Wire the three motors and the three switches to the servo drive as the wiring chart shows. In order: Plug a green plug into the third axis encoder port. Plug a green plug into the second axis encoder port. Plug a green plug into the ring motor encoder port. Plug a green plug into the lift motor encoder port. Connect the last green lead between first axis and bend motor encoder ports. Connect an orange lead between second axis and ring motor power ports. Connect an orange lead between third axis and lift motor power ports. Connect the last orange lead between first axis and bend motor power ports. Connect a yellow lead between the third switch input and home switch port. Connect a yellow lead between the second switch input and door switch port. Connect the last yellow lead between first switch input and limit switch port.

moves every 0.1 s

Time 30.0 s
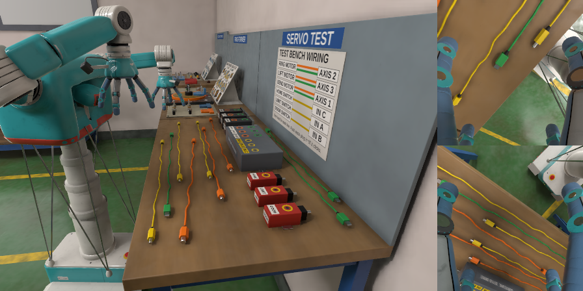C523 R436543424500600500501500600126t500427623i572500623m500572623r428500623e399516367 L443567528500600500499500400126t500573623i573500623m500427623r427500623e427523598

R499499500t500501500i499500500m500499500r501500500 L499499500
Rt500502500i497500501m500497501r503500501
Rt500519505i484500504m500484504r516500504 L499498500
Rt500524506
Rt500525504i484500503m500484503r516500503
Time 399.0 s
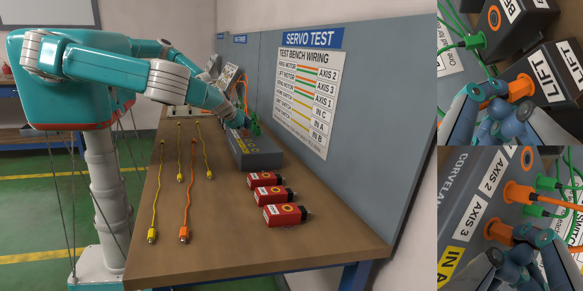C523 R527583489549564559583446490000t500525579i513500625m500513624r515500592e472523396 L514584570565564460424554463000t500475579i512500624m500487624r515500593e423512619

R499507499
R499507499t500498506
hold
R499506499
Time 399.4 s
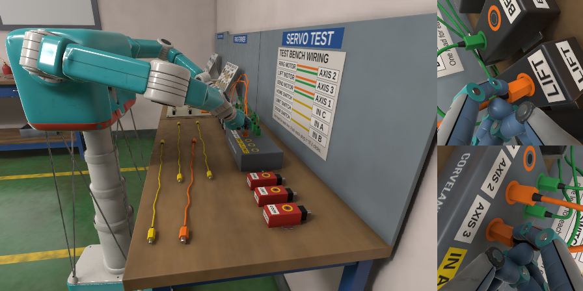C523 R527584488549564559584446490000t500525579i513500625m500513624r515500592e472524396 L514584570565564460424554463000t500475579i512500624m500487624r514500593e423512619

hold
R499507499
R499508499
R499509499
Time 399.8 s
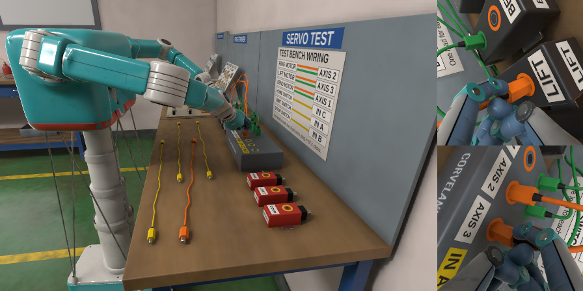C523 R527584488549564559583446490000t500525579i513500625m500513624r516500592e472524395 L514584570565564460424554463000t500475579i512500624m500487624r515500593e423512619

hold
R500510499
hold
R501499500500500500500 L501500500500500500500
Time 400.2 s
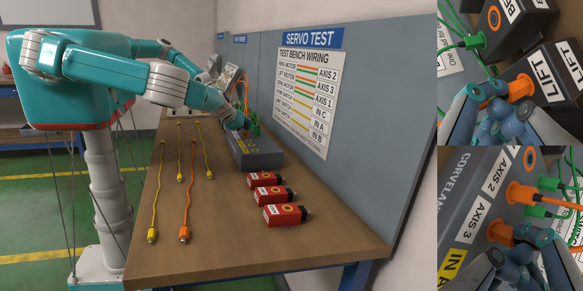C523 R527584488549564559583445490000t500525578i513500625m500513624r515500592e472525395 L514584570565564460424554463000t500475579i512500624m500487624r515500593e423512619

R500499500499500501500
hold
hold
hold
hold
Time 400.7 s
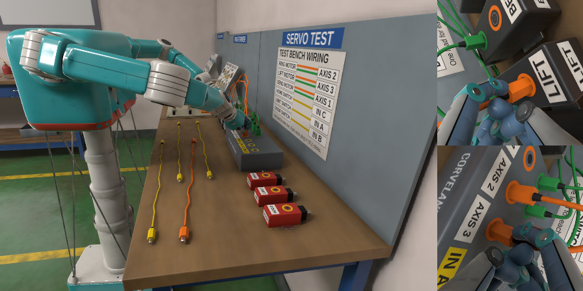C523 R527584488549564559584446490000t500525579i513500624m500513623r516500592e472524395 L514584570566564460424554463000t500475579i511500624m500487624r514500593e423512619

R499501499499500501500 Li497500498m500503498
Li506500500m500494500
Li506500500
Li506500499m500494499
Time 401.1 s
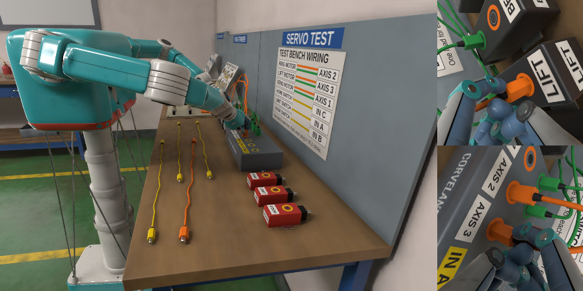C523 R527583488548565559584446490000t500525578i513500624m500513624r515500592e472523395 L514584570565564460424554463000t500474579i516500623m500482623r515500592e423512619

Li506500499m500493499
Li506500499m500491501
Li509500500
Li508500501m500495501
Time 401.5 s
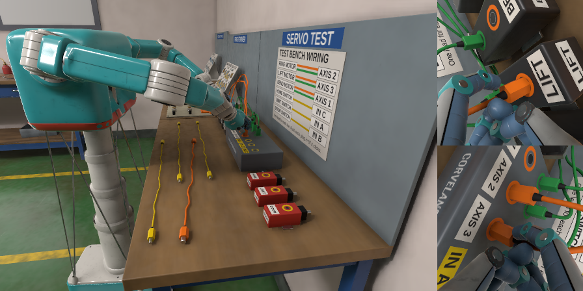C523 R527583488548565559584446490000t500525579i513500624m500513624r515500592e472523395 L514584570565565460424554463000t500474579i524500622m500474624r515500593e423513619

hold
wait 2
Li501500500
Ri506500500m500504499 L499498500
Rm500506500
